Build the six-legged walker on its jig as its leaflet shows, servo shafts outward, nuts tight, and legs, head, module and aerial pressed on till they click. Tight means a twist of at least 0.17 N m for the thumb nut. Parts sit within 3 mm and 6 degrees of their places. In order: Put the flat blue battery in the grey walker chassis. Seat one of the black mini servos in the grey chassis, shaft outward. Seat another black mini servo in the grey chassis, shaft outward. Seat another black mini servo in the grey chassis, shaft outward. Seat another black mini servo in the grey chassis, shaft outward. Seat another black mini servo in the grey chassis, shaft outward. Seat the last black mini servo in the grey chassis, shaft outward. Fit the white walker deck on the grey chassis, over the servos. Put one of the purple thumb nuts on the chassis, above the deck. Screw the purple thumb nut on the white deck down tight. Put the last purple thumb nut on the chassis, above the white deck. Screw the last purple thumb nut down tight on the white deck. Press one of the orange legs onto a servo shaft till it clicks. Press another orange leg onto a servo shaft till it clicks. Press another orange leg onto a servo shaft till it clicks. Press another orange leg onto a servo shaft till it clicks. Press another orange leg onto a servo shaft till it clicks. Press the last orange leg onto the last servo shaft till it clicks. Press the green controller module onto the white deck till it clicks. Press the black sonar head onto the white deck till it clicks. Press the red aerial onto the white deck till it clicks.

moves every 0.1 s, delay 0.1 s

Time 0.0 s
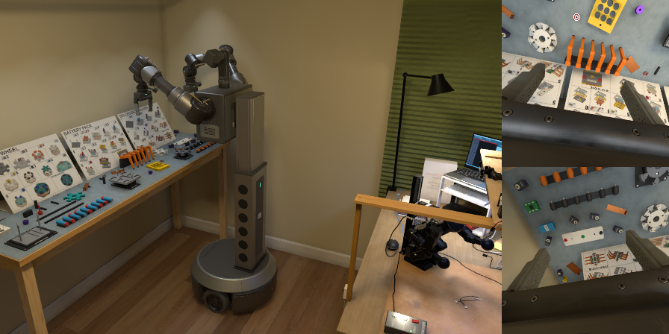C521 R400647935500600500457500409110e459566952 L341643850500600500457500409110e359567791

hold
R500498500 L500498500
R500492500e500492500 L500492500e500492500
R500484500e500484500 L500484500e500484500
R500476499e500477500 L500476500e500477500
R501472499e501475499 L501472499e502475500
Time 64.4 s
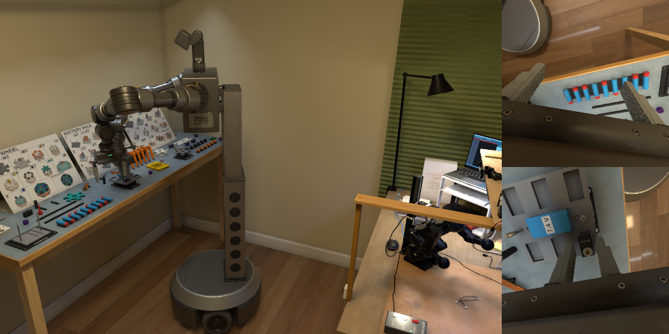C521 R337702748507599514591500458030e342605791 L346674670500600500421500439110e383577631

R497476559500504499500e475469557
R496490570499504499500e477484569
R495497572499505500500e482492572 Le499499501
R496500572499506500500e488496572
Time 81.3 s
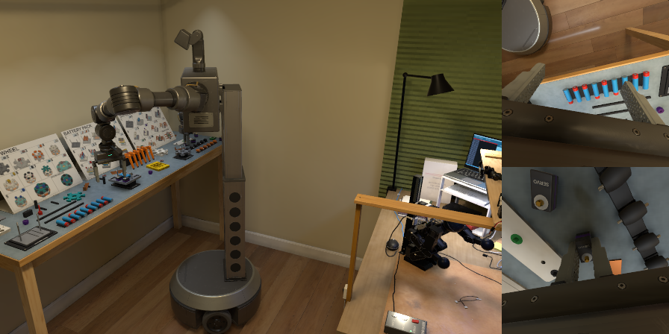C521 R388719934500600500568500426019e421597931 L346674670500600500421500439110e383577631

R500462499e527485501
R500448499e532482499 Le500500500
R492441491499499499500e528486499
R482445480499498499500
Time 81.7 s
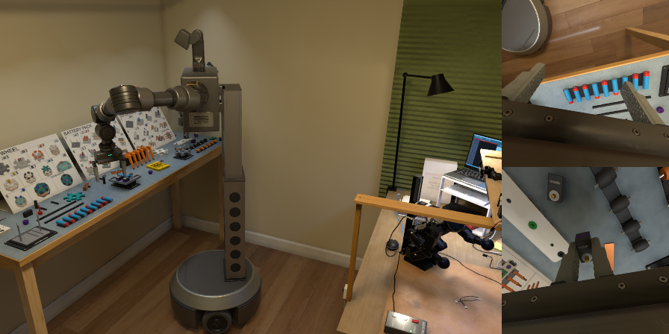C521 R387699932500600500568500427019e435591931 L346674670500600500421500439110e383577631

R468462466499497499500
R458481455500497498500
R452494448500497498500
R452499447499496498500
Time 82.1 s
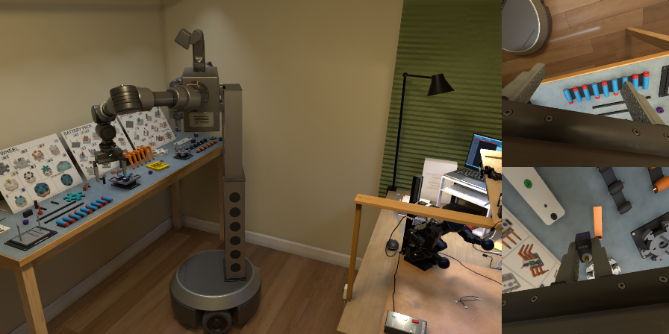C521 R372689916502600500571499429019e422591931 L346674670500600500421500439110e383577631

R454500447499496498500
R455500447499496498500
R456499446499496499500
R457500445499496499500
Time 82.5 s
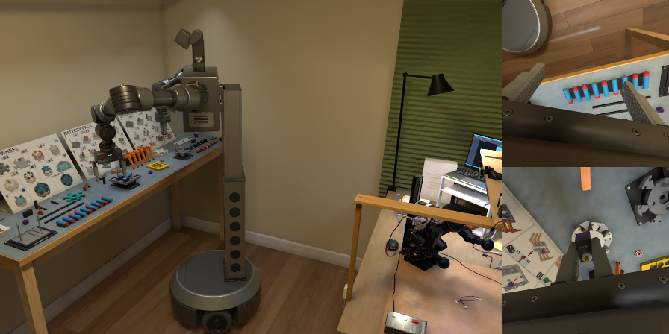C521 R356689897504600499574496433019e402594929 L346674670500600500421500439110e383577631

R460500443500496498500e434505472
R463500440500496498500e434501466
R468499438500495498500e435493460
R473499436499495498500e442493457
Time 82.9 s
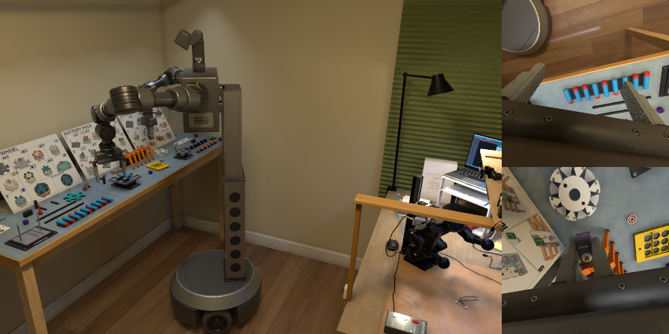C521 R340689873507600499578494437019e375597917 L346674670500600500421500439110e383577631

R477499434499495498500e444491451
R480499433499496499500e448494448
R484500433500496499500e454498445
R487500432500495498500e459501442
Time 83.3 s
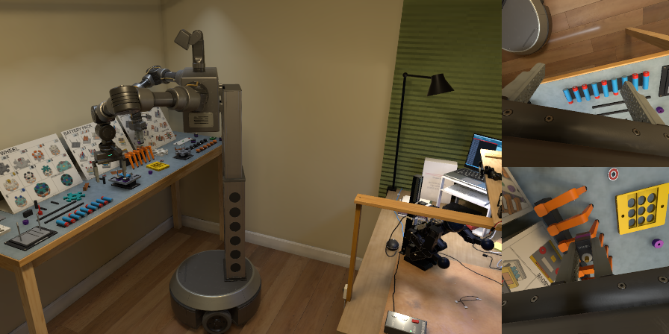C521 R330689843509600500582492443019e347594892 L346674670500600500421500439110e383577631

R489499432499495498500e464494439 Le500500500
R490499432499496498500e470494438
R489499431500496499500e473499434
R490500431500496499500e479503434
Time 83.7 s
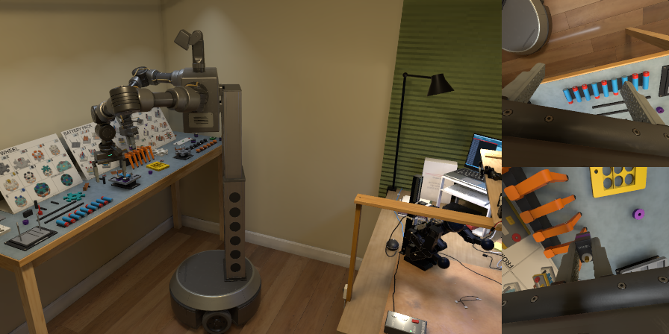C521 R326689818512599500585489448019e337592873 L346674670500600500421500439110e383577631

R489500431499496499500
R489500432499496499500
R489499431500496499500
R490500431500497499500
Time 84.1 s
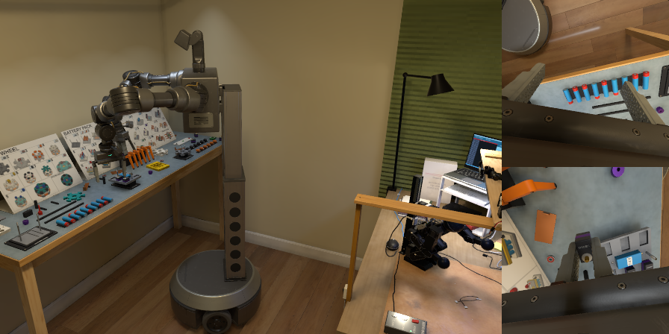C521 R321689787515599501588487454019e330594838 L346674670500600500421500439110e383577631

R490503431500497499500
R490510434e513508424
R491526448500498500500
R493539465
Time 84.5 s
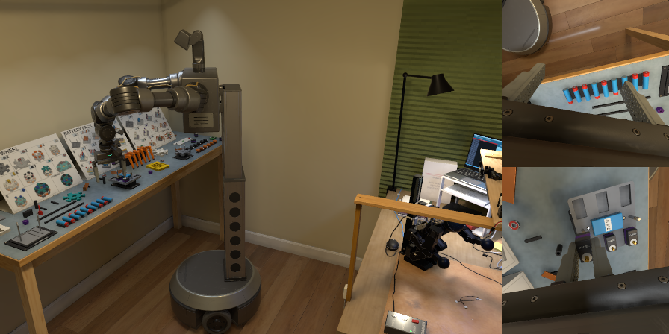C521 R317693760517599502589486456019e334599807 L346674670500600500421500439110e383577631

R496538484499499501500
R498528496
R499514502
R500506503
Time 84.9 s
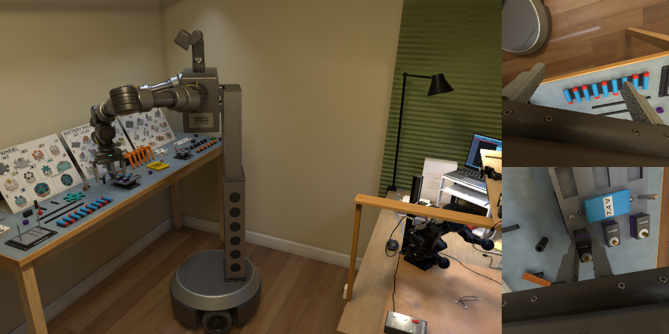C521 R317705756516599501589486457019e339607799 L346674670500600500421500439110e383577631

hold
hold
hold
R500502501
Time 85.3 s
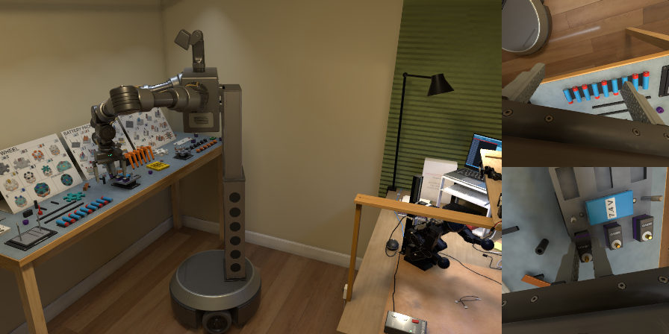C521 R317705756516599501589486457019e339608799 L346674670500600500421500439110e383577631

R500503501
R500504500
R499504500
R498503499
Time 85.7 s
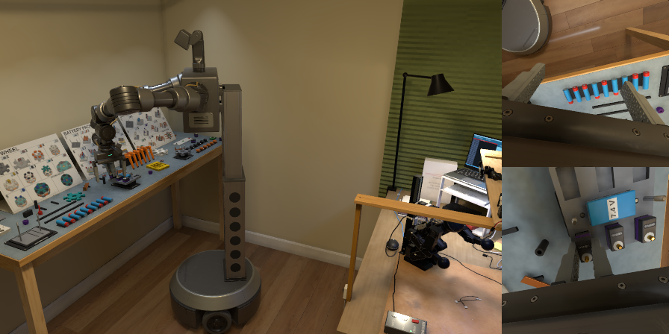C521 R316707756516599501589486457019e339609799 L346674670500600500421500439110e383577631

R496502499
R497502499500500502500
R498503500500500505500
R499504500500500508500
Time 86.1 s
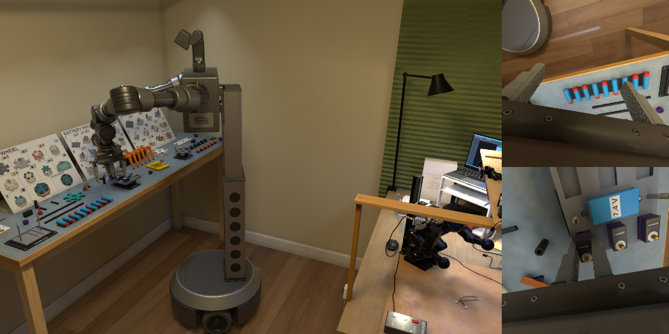C521 R316708756515599501590487457019e340610797 L346674670500600500421500439110e383577631

R499504500499500510500
R500504500499500510500
R500502500499501507500
hold
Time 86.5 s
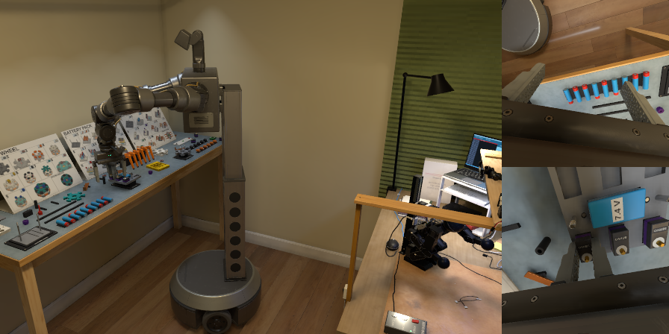C521 R316709756501600501590500457019e337609804 L346674670500600500421500439110e383577631

R500501500499500501500
hold
hold
R500500500
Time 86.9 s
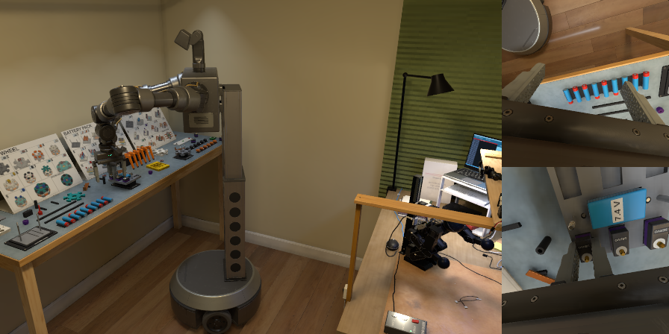C521 R316709756500600500590500457019e337609805 L346674670500600500421500439110e383577631

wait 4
R500500500500500500511
hold
R500501501
hold
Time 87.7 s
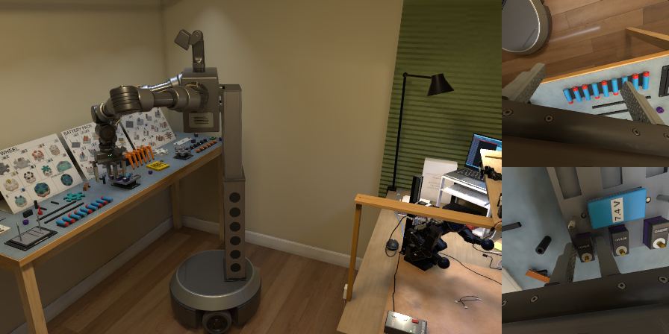C521 R316709756500600500590500457030e337609805 L346674670500600500421500439110e383577631

hold
R500499500
hold
hold
R500500500
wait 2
R500492500
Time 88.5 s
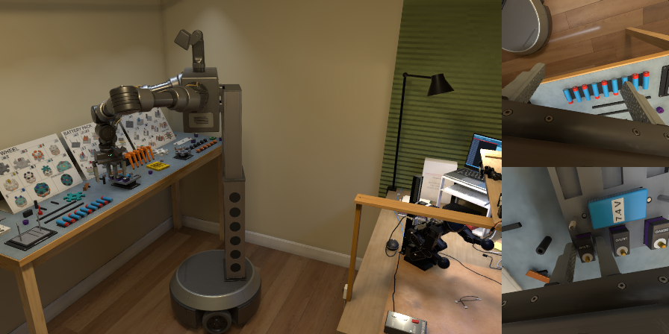C521 R316709756500600500590500457030e337609805 L346674670500600500421500439110e383577631

R500481501
R501465508500498500500
R503455518500496500500
R506461537500492500500
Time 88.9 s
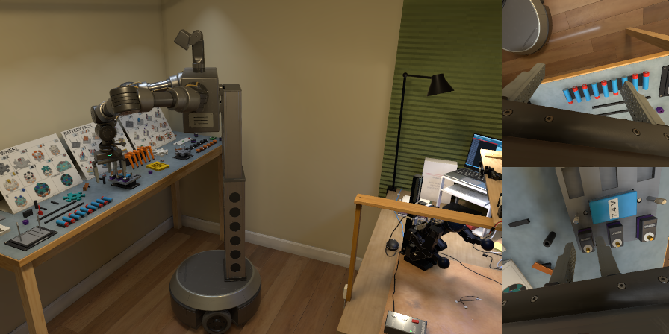C521 R316700758500600500591500459030e335605808 L346674670500600500421500439110e383577631

R510476555500488499500e487473557
R512489567500485499500e490481565
R512496569500484499500
R512500569501483499500
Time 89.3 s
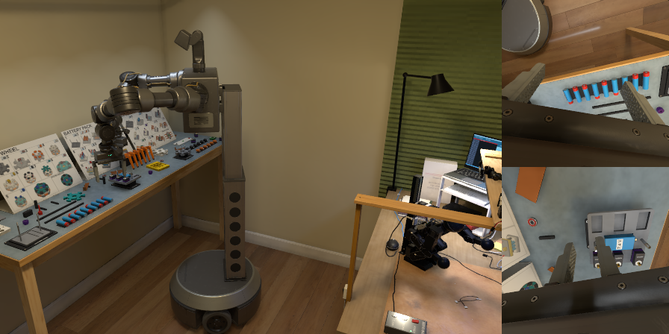C521 R320691779500600499597500475030e330593829 L346674670500600500421500439110e383577631

R512501568501481499500
R512500568500480500500
R513500568500479500500e514490563
R513501568500479499500
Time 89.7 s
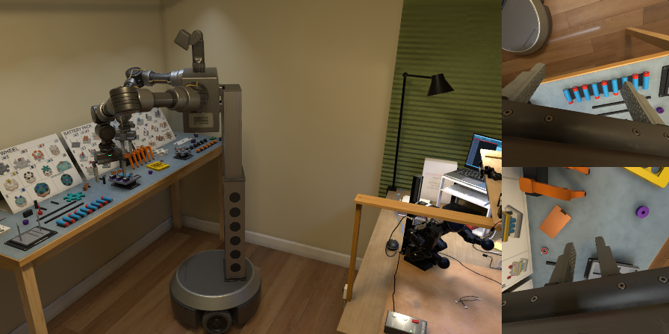C521 R325691811499600499600501506030e333590863 L346674670500600500421500439110e383577631

R512501568501478499500
R512501568501477500500
R512499566500476500500
R514500566500476500500e539501559
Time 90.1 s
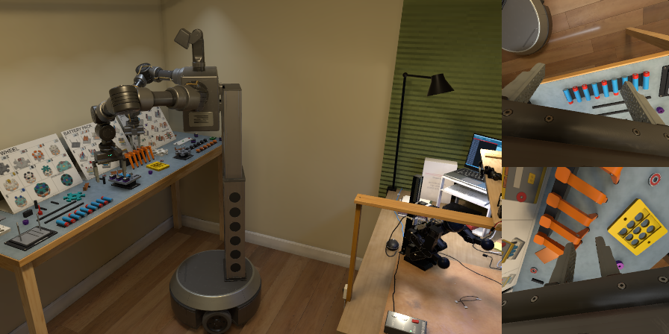C521 R329691835500600500594500533030e341588881 L346674670500600500421500439110e383577631

R515500566500476500500e543503555
R519501566500475500500e550509555
R521500565500474500500e554508551
R525500563501475500500
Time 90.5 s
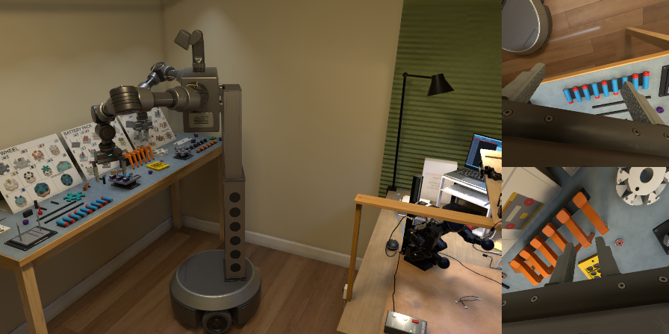C521 R337691865500600499575500567030e364590910 L346674670500600500421500439110e383577631

R529500562501475500500
R533500560501475500500
R535500558500475500500
R538500557500476500500
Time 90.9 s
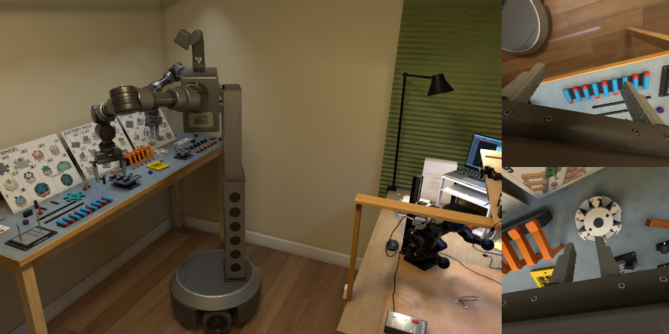C521 R348691886500600500551500586030e382591922 L346674670500600500421500439110e383577631

R541500556500476500500
R542500553501477500500
R543500553501477500500
R543500553501479500500
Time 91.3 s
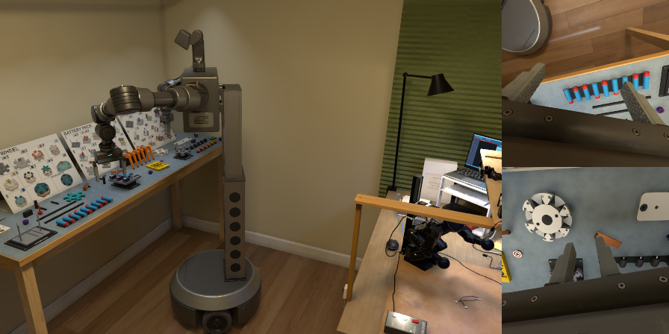C521 R364691909500600500520500598030e411595930 L346674670500600500421500439110e383577631

R543500553500480500500
R543500553500481500500
R542501553500482500500e540494496
R542504553501483500500
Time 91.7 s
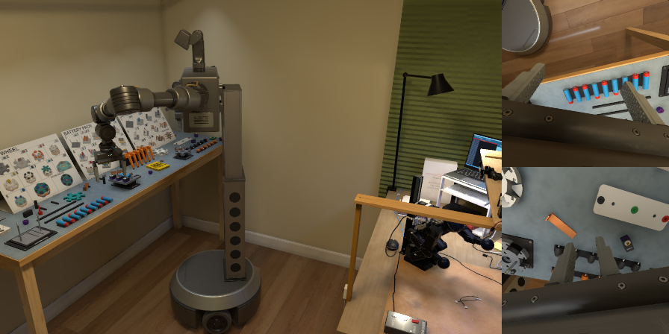C521 R384691934500600499490501599030e438596930 L346674670500600500421500439110e383577631

R539511550501484500500
R531526539501487500500
R521539526501490500500
R509537513501494500500e487508502
